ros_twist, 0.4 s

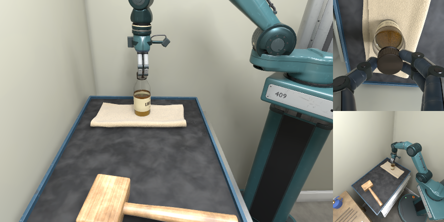R 355 -439 1057, 0 -1 -100, 61 79 0, 25, tips 0 -20 122, 10 19 123, -10 21 123. Camera 838 87 1316, -66 -56 -50, -66 75 4

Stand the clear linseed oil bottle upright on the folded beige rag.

twist: {linear: {x: 0.001, y: 0.000, z: -0.001}, angular: {x: 0.00, y: 0.00, z: 0.00}}
gripper: {position: 0.038}
thumb: {thumb_x: 0.000, thumb_y: -0.034, thumb_z: 0.004}
index: {index_x: 0.000, index_y: 0.030, index_z: 0.003}
middle: {middle_x: 0.000, middle_y: 0.030, middle_z: 0.003}
